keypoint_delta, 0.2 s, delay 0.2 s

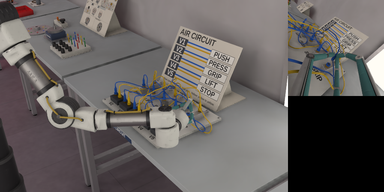R 125 805 1383, 34 13 93, 94 -8 -34, 4, tips 0 -11 198, 4 5 197, -4 7 197. Base. Camera 902, -3 48 88, 100 7 0

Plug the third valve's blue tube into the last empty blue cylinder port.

R499508497492499502508500497t500519493i483487491m517486491 B500500500
